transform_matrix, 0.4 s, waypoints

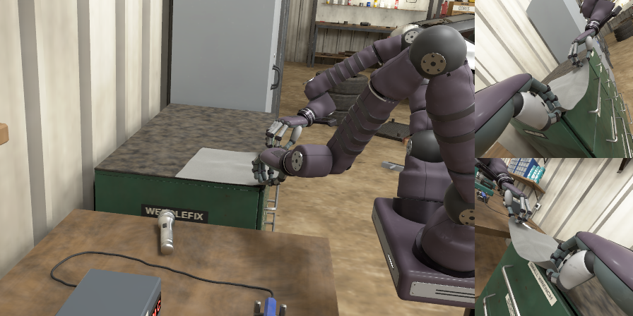R 487 -320 989, 33 39 -86, 64 57 51, 4, tips 15 41 137, 21 55 139, 4 64 140, -12 58 135, -27 60 120. L 500 -58 985, 22 -46 -86, -48 72 -50, 2, tips 15 -43 138, 22 -55 141, 4 -63 139, -12 -55 135, -28 -58 120. Camera 483 1233 1482, 8 -94 -32, -99 -11 7
right matrix: -0.692 0.644 0.325 0.487 0.718 0.573 0.395 -0.320 0.068 0.507 -0.859 0.989; gripper: 0.004; thumb: 0.015 0.041 0.137; index: 0.021 0.055 0.139; middle: 0.004 0.064 0.140; ring: -0.012 0.058 0.135; little: -0.027 0.060 0.120
left matrix: -0.848 -0.484 0.217 0.500 -0.526 0.717 -0.458 -0.058 0.066 -0.503 -0.862 0.985; gripper: 0.002; thumb: 0.015 -0.043 0.138; index: 0.022 -0.055 0.141; middle: 0.004 -0.063 0.139; ring: -0.012 -0.055 0.135; little: -0.028 -0.058 0.120

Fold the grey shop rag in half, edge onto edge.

right matrix: -0.679 0.698 0.227 0.475 0.733 0.622 0.276 -0.311 0.052 0.354 -0.934 1.029; gripper: 0.000; thumb: 0.017 0.052 0.133; index: 0.020 0.047 0.137; middle: 0.004 0.061 0.139; little: -0.027 0.059 0.120
left matrix: -0.822 -0.559 0.110 0.443 -0.569 0.795 -0.211 -0.049 0.030 -0.236 -0.971 0.995; gripper: 0.000; thumb: 0.017 -0.058 0.132; index: 0.020 -0.043 0.136; middle: 0.004 -0.064 0.139; little: -0.028 -0.059 0.121
